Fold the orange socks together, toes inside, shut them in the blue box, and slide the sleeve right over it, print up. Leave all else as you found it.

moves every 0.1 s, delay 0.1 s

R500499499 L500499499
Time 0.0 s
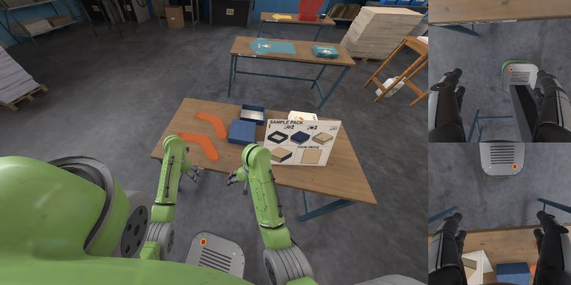C552 R537665313500600501404500529126t518426647i518574647m482574647r482426647e551627242 L463676333500600500596500471126t518574647i518426647m482426647r482574647e459630257

hold
Re500499500 Le500506501
hold
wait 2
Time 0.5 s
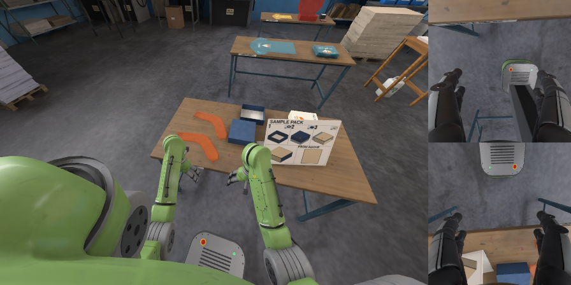C552 R537664313500600500404500529126t518426647i518574647m482574647r482426647e551626242 L463675333500600500596500471126t518574647i518426647m482426647r482574647e459630257

hold
B502501499
B507505497
B514511495
B521516492
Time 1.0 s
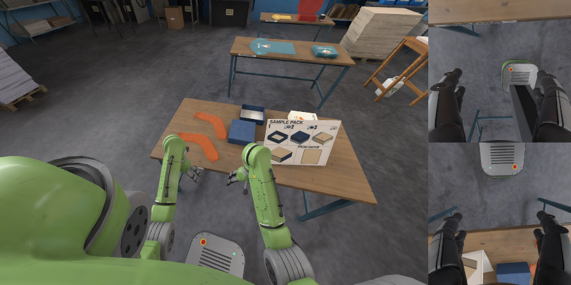C552 R537664314500600501404500529126t518426647i518574647m482574647r482426647e550626243 L463675333500600500596500471126t518574647i518426647m482426647r482574647e458630259

B528521489
B534526487
B540530485
B544533482
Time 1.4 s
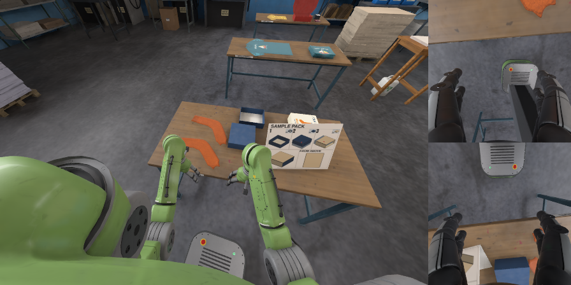C552 R537664314500600501404500529126t518426647i518574647m482574647r482426647e549626246 L463675333500600500596500471126t518574647i518426647m482426647r482574647e458630261

B548536481
B552538480
B555540479
B556541478
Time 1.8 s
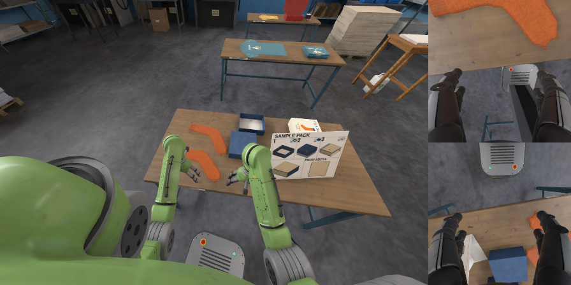C552 R537664314500600501404500529126t518426647i518574647m482574647r482426647e551626243 L463675333500600500596500471126t518574647i518426647m482426647r482574647e459630258

B557542477
B556541478
B555541479
B553539480
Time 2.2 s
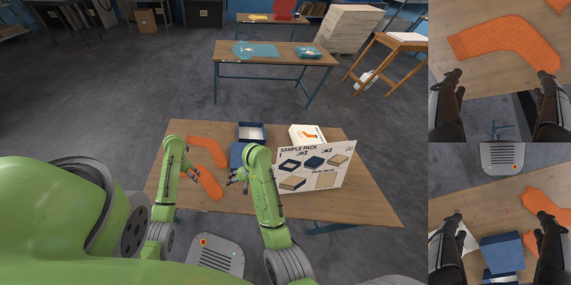C552 R538664313500600500404500529126t518426647i518574647m482574647r482426647e551626242 L463675333500600499596500471126t518574647i518426647m482426647r482574647e459630257

B550537480
B546534482
B541531484
B536527486
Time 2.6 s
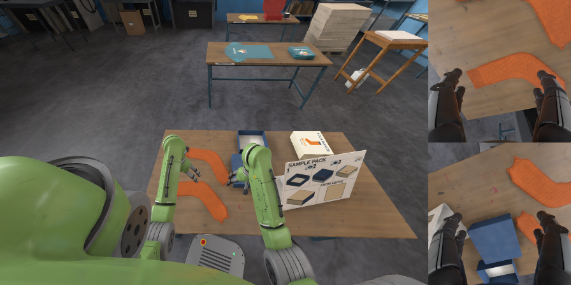C552 R538664313500600500404500529126t518426647i518574647m482574647r482426647e551626241 L463675332500600499596500471126t518574647i518426647m482426647r482574647e459630256

B530523488
B524518490
B517513493
B510508496
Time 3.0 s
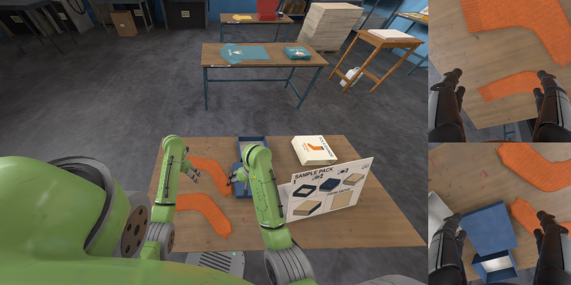C552 R538664312500600500404500529126t518426647i518574647m482574647r482426647e551626240 L463675332500600499596500471126t518574647i518426647m482426647r482574647e459630256

hold
hold
R497499498500502500500t500501500i500499500m500499500r500501500 L501499502t500499500i500501500m500501500r500499500 B500500500
R493500502500505500500t500507500i500494500m500494500r500506500 L500500510500499500500t500493500i500507500m500507500r500493500
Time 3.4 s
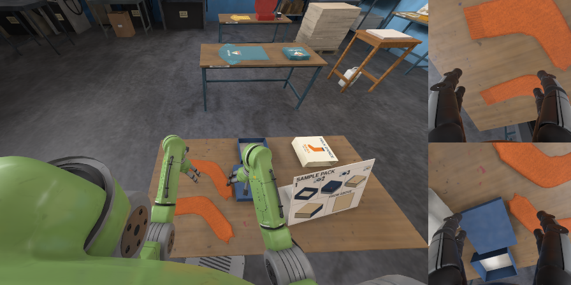C552 R538664312500600500404500529126t518426647i518574647m482574647r482426647e551626241 L463675332500600499596500471126t518574647i518426647m482426647r482574647e459630256

R488503507500509500500t500512500i500488500m500488500r500512500e497499507 L498503520500498500500t500488500i500512500m500512500r500488500
R483505508500512500500t500511500i500489500m500489500r500511500 L497505527500498500500t500489500i500511500m500511500r500489500
R481507508500514500500t500509499i500490499m500490499r500511499e495501507 L497507529500498500500t500491500i500511500m500511500r500489500
R481509507501516500500t500506500i500489500m500489500r500511500 L498508528501497500500t500494500i500511500m500511500r500489500
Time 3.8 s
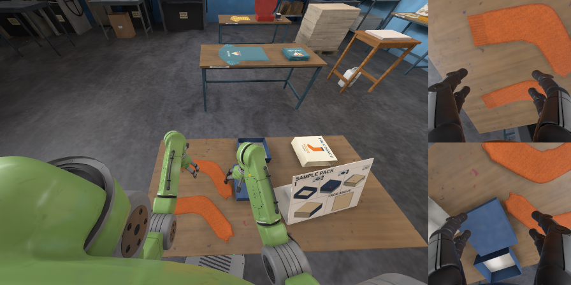C552 R532666315500600500409500541109t518437647i518563647m482563647r482437647e549627245 L462676340500600499596500473110t518563647i518437647m482437647r482563647e459630265

R483512505501516500500t500505500i500489500m500489500r500511500e495505507 L498509525501497500500t500495500i500511500m500511500r500489500
R484514505501516501500t500505500i500488500m500488500r500512500 L498511523501497500500t500495500i500511500m500511500r500489500
R486517505501516501500t500507500i500489500m500489500r500511500 L499513521501497500500t500493500i500511500m500511500r500489500
R488519506501517500500t500508500i500489500m500489500r500511500 L499514520501497500500t500492500i500511500m500511500r500489500
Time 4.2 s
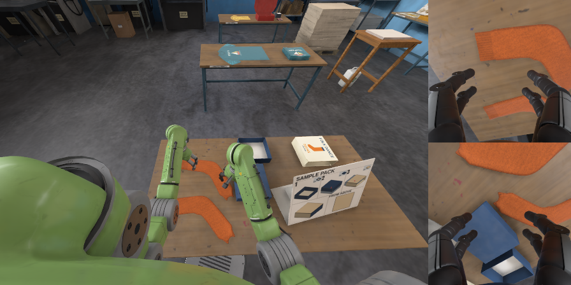C552 R524670318501600500421500562089t518445647i518550647m482550647r482450647e547628248 L461680352500600499597500477090t518555647i518450647m482450647r482550647e459631276

R490521505500517500500t500508500i500490500m500490500r500510500 L499515517501497500500t500492500i500511500m500511500r500489500
R492522504500516501500t500509500i500495500m500495500r500505500 L499516515502497500500t500492500i500505500m500505500r500495500
R494527503501513501500t500509500i500496500m500496500r500504500 L498518512t500491500i500504500m500504500r500496500
R496531502501510501500t500509500 L498520510501498501500t500491500
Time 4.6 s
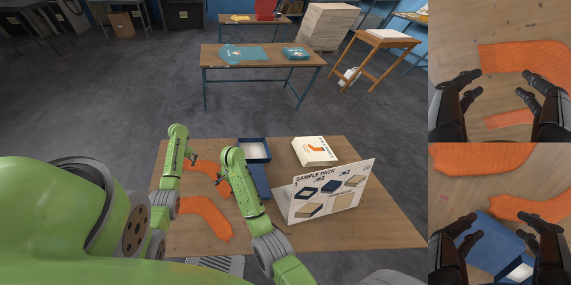C552 R520680320501600500439501579068t518455647i518538647m482538647r482462647e545633251 L461687360500600499598499482068t518546647i518462647m482462647r482538647e459632283

R498535502501508500500t500501500i500493499m500493499r500507499 L499520508t500499499i500506499m500506499r500494499
R499535502501507500500t500509498i500482496m500482496r500518496 L500520506501499500500t500491499i500518497m500518497r500482497
R499529501501506501500t500503500i500497500m500497500r500503500 L500517504t500498500i500502500m500502500r500498500
R500521500501504501500t500502500i500505501m500505501r500495501 L500511502i500496501m500496501r500504501
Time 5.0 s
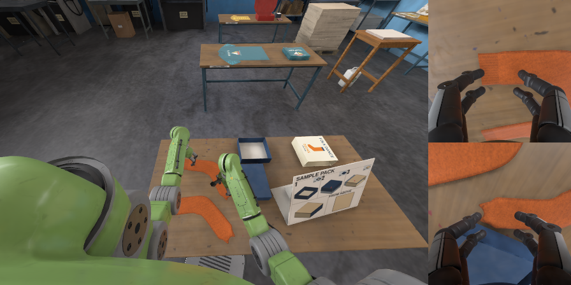C552 R518694322501600500450501587053t518462646i518531646m482531646r482469646e545638251 L460696364500600499599500484054t518538646i518468646m482468646r482532646e459633287

R501510499r500490502 L501505499t500501500i500491501m500491501r500509501
hold
hold
hold
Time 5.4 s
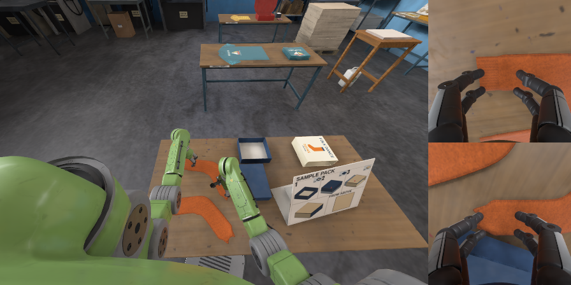C552 R518700322501600500454500589054t518465646i518535647m482535647r482465647e545639251 L460700365500600500599500484055t518536646i518465647m482465647r482535647e459634287

hold
hold
hold
L501498499
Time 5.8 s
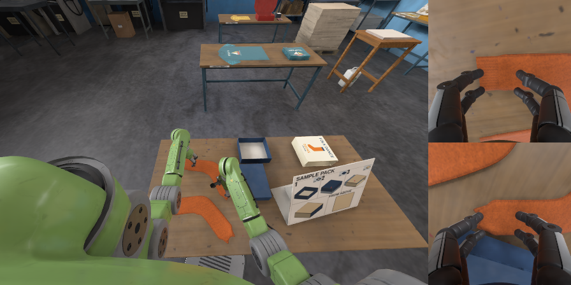C552 R518700322500600501453500589055t518464646i518536647m482536647r482464647e545639251 L460700365500600500599500484055t518536646i518464646m482464646r482536646e459634287

hold
R501499498
hold
hold
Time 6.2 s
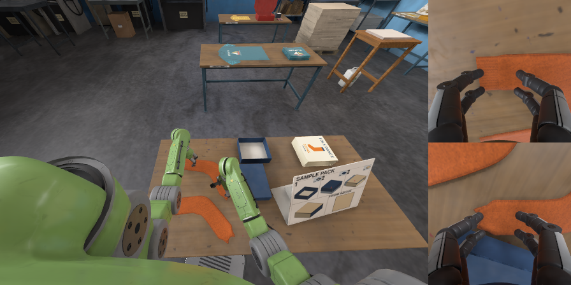C552 R518700322500600501453500588055t518464646i518536647m482536647r482464647e545639250 L460700365500600500599500484055t518536646i518464646m482464646r482536646e459634287

R499503501 L501503498
R498506502 L502507498
R498508501 L502508499
R498508501 L502507499
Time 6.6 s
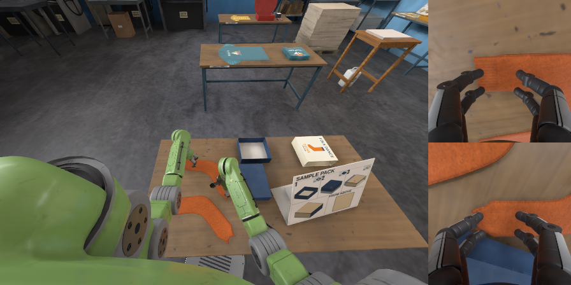C552 R518702323501600500454500589055t518464646i518536647m482536647r482464647e545639251 L460702365500600500599500484055t518536646i518464646m482464646r482536646e459634287

hold
R500501499
L500499499
hold
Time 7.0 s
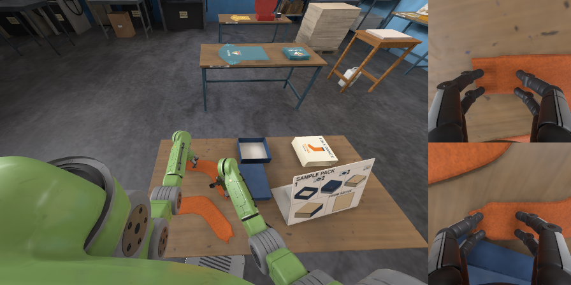C552 R517704323501600501453500589055t518464646i518536647m482536647r482464647e544640252 L461703365500600500599500484055t518536646i518464646m482464646r482536646e459634287

hold
R501501499 L501500499
R501502499 L501502499
R500503499 L500502499
R500503499 L500502499
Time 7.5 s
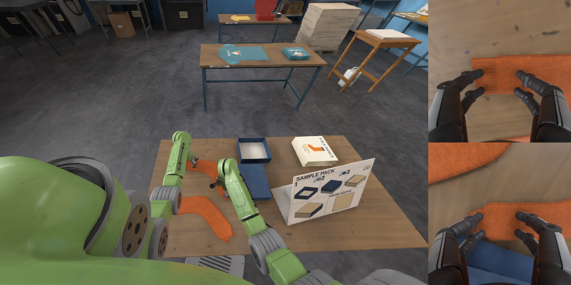C552 R517704323500600500453500589055t518464646i518536647m482536647r482464647e544640252 L461704365500600500599500484055t518536646i518464646m482464646r482536646e459635287

R500502499 L501503499
R501502499 L501503499
R501503499 L500503498
R501503499 L500503498
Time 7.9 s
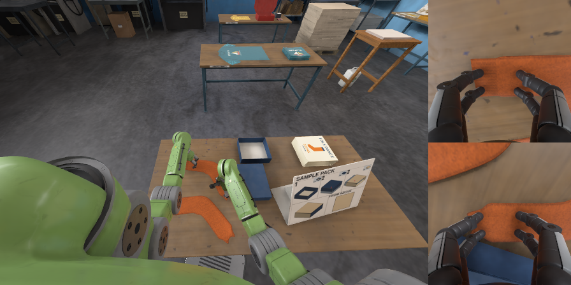C552 R517706324500600501453500588055t518464646i518536647m482536647r482464647e544640252 L461705365500600500599500484055t518536646i518464646m482464646r482536646e459635287

hold
R501503499i500501500
Rm500501500
Lm500499501
Lt500501501i500499501r500501501
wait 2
Rt500499500 Li500499500
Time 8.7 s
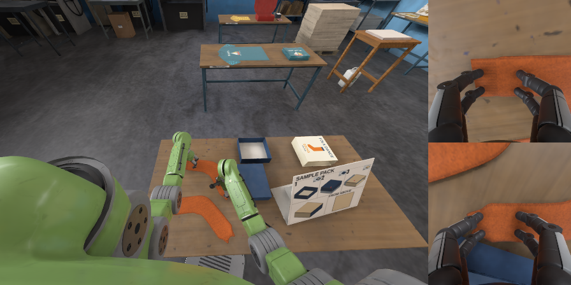C552 R517706324500600501453499589055t518464646i518535646m482536646r482464646e544640253 L461705366500600500599500484056t518536647i518464647m482464647r482536647e459635288

Rr500499500
hold
Ri500502501 Lt500501499
Rt500502500i500499500m500499500r500502500 L501503498t500497499i500502500m500502500r500498500
R500503501t500505500i500496500m500496500r500505500 L503503498t500495500i500505500m500505500r500495500
R498503503i500495500m500495500 L505503497
R498502504t500505500 L506503497t500495500i500505500m500505500r500495500
R498502505t500505500i500496500m500496500r500505500 L507503497t500495500i500505500m500505500r500495500
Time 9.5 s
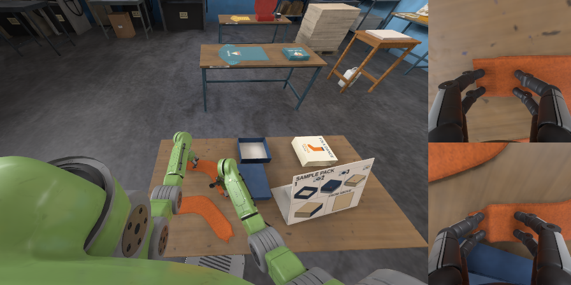C552 R516706325500600501453499588049t518467646i518532646m482532646r482466646e544640254 L462705365500600500599500484049t518532647i518467647m482467647r482532646e460635288

R498502505t500505500i500496500m500496500 L508503497t500495500i500505500m500505500r500496500
R497502505t500505501i500496501m500496501r500504501 L507503497t500495500i500505500m500505500r500496500
R497502504t500505500i500496501m500497501r500504501 L507503496t500495500i500505500m500505500r500496500
R498502504t500505500i500497501m500497501r500504501 L507503496t500495500i500505500m500505500r500496501
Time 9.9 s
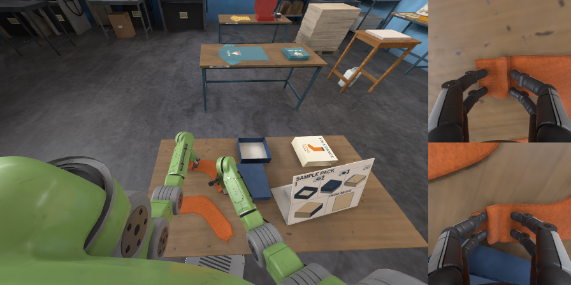C552 R515706327501600501453500589037t518473647i518526646m482526646r482470646e543639256 L464705365500600500599501484038t518525646i518472647m482471647r482526646e460635288

R499503502t500506500i500496500m500496500r500505500 L505503497t500496500i500505500m500505500r500496501
Rt500505500i500496500m500496500r500505500 Lt500496500i500505500m500505500r500496500
Rt500505500i500496500m500496500r500505500 Lt500496500i500505500m500505500r500496500
R501502499t500505500i500496500m500496500r500505500 Lt500496500i500505500m500505500r500496500
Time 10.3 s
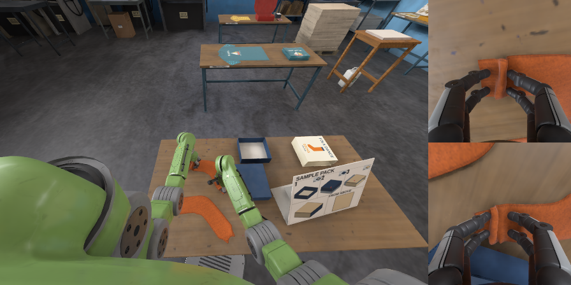C552 R514706329501600501453500589026t518479647i518521646m482522646r482474647e542638258 L466705365500600500599500484027t518519646i518477647m482476646r482520646e461635287

Rt500505500i500496500m500496500r500505500 Lt500496500i500505500m500504500r500496500
Rt500505500i500496500m500496500r500505500 Lt500496500i500505500m500504500r500496500
Rt500505500i500496500m500496500r500505500 Lt500496500i500505500m500504500r500496500
Rt500505500i500496500m500496500r500505500 Lt500496500i500504500m500504500
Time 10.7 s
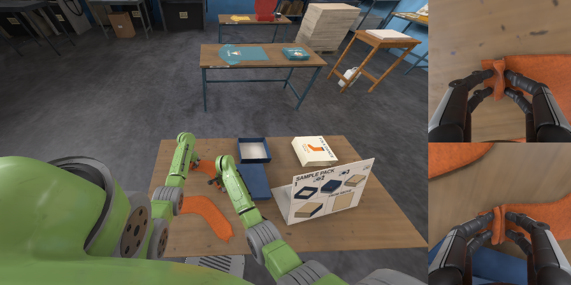C552 R514706329500600501453500589016t518485647i518517646m482517646r482479646e542638258 L466705364500600500599500484016t518514646i518482646m482480646r482516646e461635287

Rt500505500i500496500m500496500r500505500 Lt500496500i500504500m500504500r500496500
Rt500505500i500496500m500496500r500504500 Lt500496500i500504500m500504500
Rt500505500i500496500m500496500r500504500 Lt500496500i500504500r500497500
Rt500505500i500496500m500496500r500504500 Lt500496500i500504500m500504500r500496500
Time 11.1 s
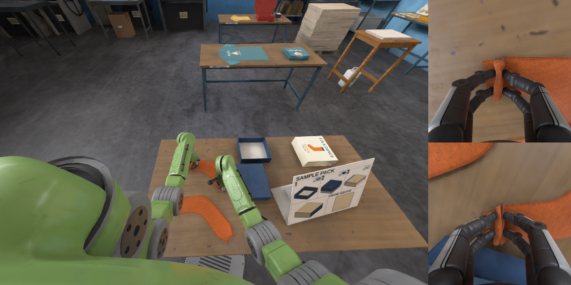C552 R514706329500600501453500589006t518490647i518513646m482513646r482485646e542638258 L466705364500600500599500484008t518510646i518486646m482485646r482512646e461635287

Rt500505500i500495500m500495500r500504500 Lt500496500i500505500
Rt500506500i500495500m500495500r500505500 Lt500495500i500505500m500504501r500496501
Rt500501499i500494499m500495500r500505500 Lt500495500i500506500m500504501r500496501
Ri500498499m500494500r500505500 Lt500500499i500501499m500505500r500495500
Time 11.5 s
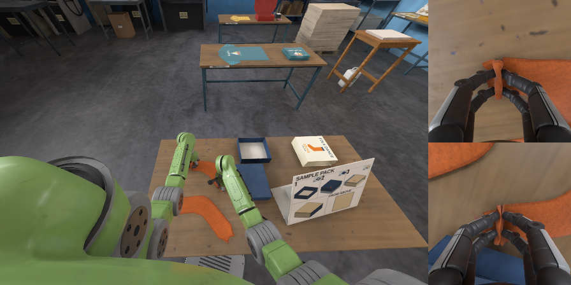C552 R514706329500600501453499588003t518493648i518512648m482510647r482488647e542638258 L466705365500600501599500484003t518507647i518488647m482488646r482509646e461635287

Rm500493500r500506500 Lt500500499m500506500r500494500
Rm500495499r500507499 Lm500507499r500493499
Rt500506497i500492497m500492496r500508496 Lt500495498i500507498m500507497r500493497
Rt500515493i500478490m500478488r500522488 Lt500485493i500521490m500521489r500479488
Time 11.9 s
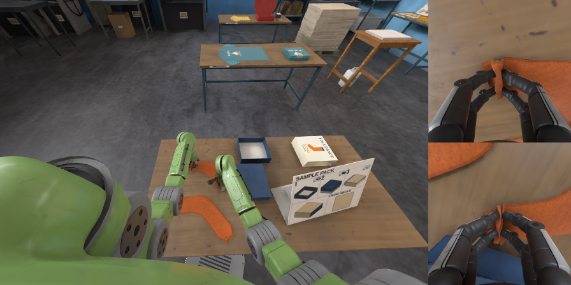C552 R514705329500600501453499588004t518492647i518512647m482508648r482489648e542638258 L466705365500600500599500484004t518508647i518488647m482489648r482508648e461635288

Rt500524487i500467481m500466478r500534479 Lt500477487i500533481m500533479r500467478
Rt500527484i500463476m500462474r500538475 Lt500474484i500536477m500537476r500463475
Rt500526484r500537475 Lm500536476
hold
Ri500464477
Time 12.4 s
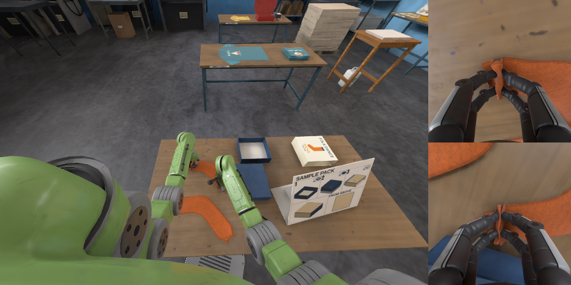C552 R514706329500600501453499588000t519494647i518510646m482508647r482491647e542638258 L466705365500600500599500484000t518506646i518490646m482490647r482507647e461635287

Rm500463475
hold
L500503498
L500502498
hold
R500501499 L500501498
hold
hold
R501501498
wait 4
Re500499500 Le500507500
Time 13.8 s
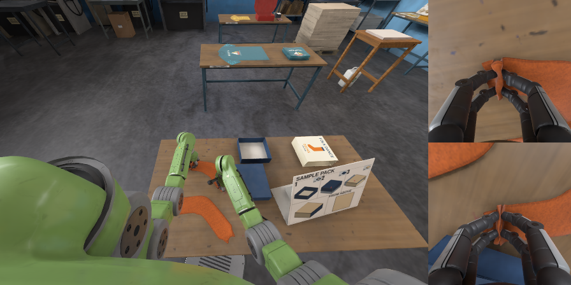C552 R514706329500600501453499588000t519494647i518510646m482508647r482491647e542638257 L466705364500600500599500484000t518506646i518490646m482490647r482507647e461635287

hold
hold
hold
R500498499 L500497498
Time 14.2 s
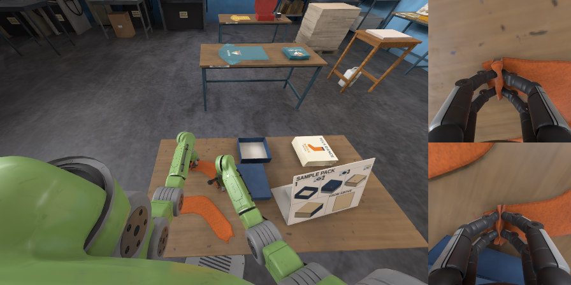C552 R514705329500600501453499588000t519494647i518510646m482508647r482491647e542638257 L466705364500600500599500484000t518506646i518490646m482490647r482507647e461636287

R500493498 L500491497
R499486498 L500483496
R499481496 L500477494
R499479494 L500475492500499500500
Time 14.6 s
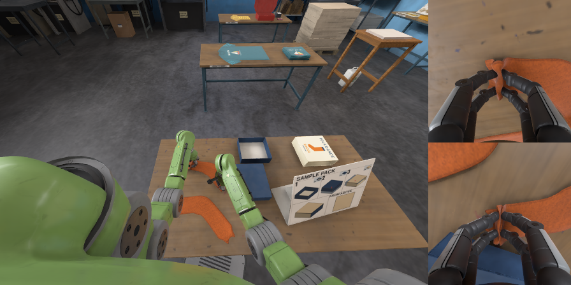C552 R514701328500600501453500588000t519494647i518510646m482507647r482491647e542637256 L466700363500600500599500484000t518506646i518490646m482490647r482507647e461635285

R499478493 L500476489
R499478490499499500500 L499478485500498500500
R500479488499497500500 L497480481499497500500
R500480484500496499500 L495482476499496500500
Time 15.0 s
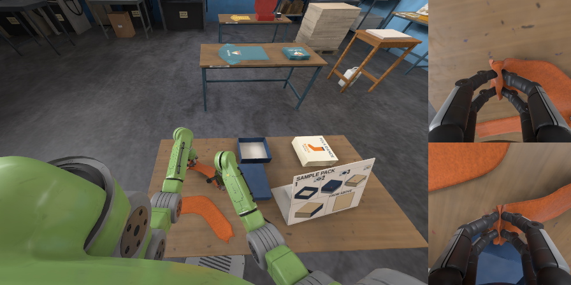C552 R513692325500600501452500588000t519494647i518510646m482508647r482491647e543636255 L466690358500600501599500486000t518506646i518490646m482490647r482507647e460634281

R500481480500496499500 L494483472499496500500
R500483477499497500500 L494486469499497500500
R500485476499497500500 L494488468499497500500
R500490477499496500500 L495492469499496500500
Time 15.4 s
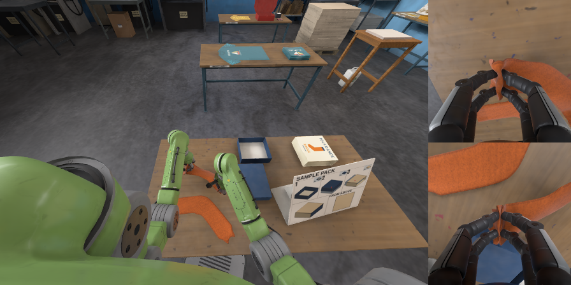C552 R513684317500600501448500585000t519494647i518510646m482508647r482491647e544635249 L463683346500600500600500491000t518506646i518490646m482490647r482507647e460633271

R500495477499496500500 L496496470499496500500
R500499477499496500500 L496499471499496500500
R500500477500496499500 L496500471499496501500
R500501476500496499500 L497501471500496501500
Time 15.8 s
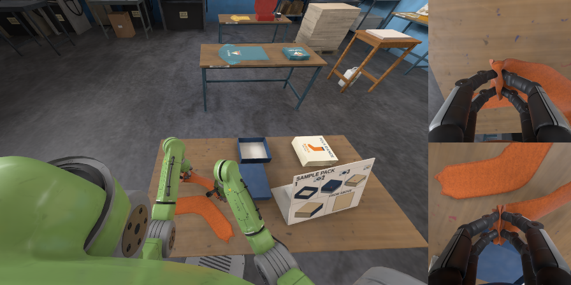C552 R513682307500600500442500582000t519494647i518510646m482508647r482491647e547636242 L461682334500600500600500497000t518506646i518490646m482490647r482507647e459632259

R500501475500496500500 L497501470500496500500
R500501474499496500500 L497502469499496500500
R500499500500500500500 L500500499500500500500
hold
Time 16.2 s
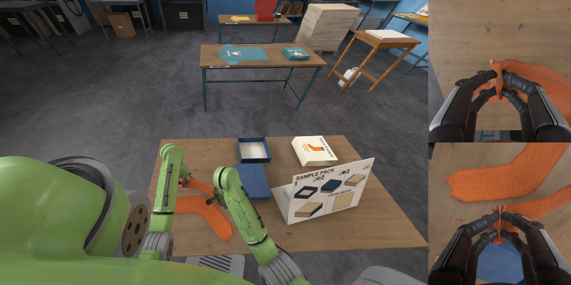C552 R513682302501600501440500580000t519494647i518510646m482508647r482491647e549636237 L460681328500600501600500500000t518506646i518490646m482490647r482507647e459631251

R500500500
hold
hold
L500499498
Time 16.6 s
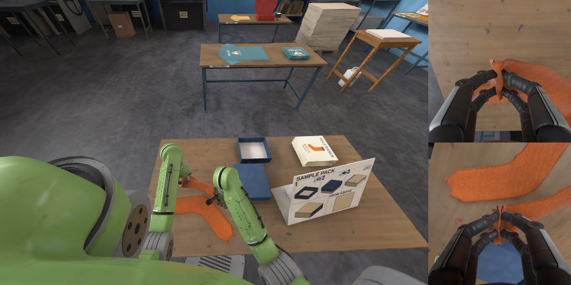C552 R513682301501600501440500580000t519494647i518510646m482508647r482491647e549636236 L460682328500600501600500500000t518506646i518490646m482490647r482507647e459631250

hold
hold
hold
hold
hold
